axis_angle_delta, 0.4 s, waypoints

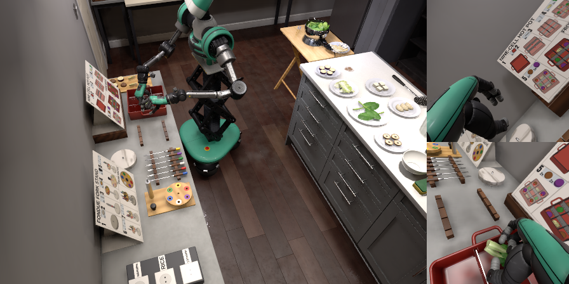R 492 122 93, -26 24 -94, 85 51 -10, 17, tips 17 25 106, 17 68 107, 6 44 64, -10 42 58, -22 41 52. L 541 348 234, 67 0 -74, -70 34 -63, 31, tips 15 -24 124, 23 -70 125, 6 -70 125, -10 -40 66, -22 -38 59. Base. Camera 768 1719 1435, -29 -61 -74, -90 43 0

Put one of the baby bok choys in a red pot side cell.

right position: 0.3 -0.4 -4.2; rotation: -0.07 0.01 -1.00 0.5; gripper: 1.3; thumb: 0.0 0.3 -0.1; index: 0.0 -0.3 -0.1; middle: 0.0 0.0 0.0; ring: -0.1 0.1 0.0; little: 0.0 0.0 0.0
left position: 0.0 0.0 0.0; gripper: 3.1; thumb: 0.0 0.0 0.0; index: 0.0 0.0 0.0; middle: 0.0 0.1 0.0; ring: 0.0 0.0 0.0; little: 0.0 0.0 0.0
base: 0.0 0.0 0.0
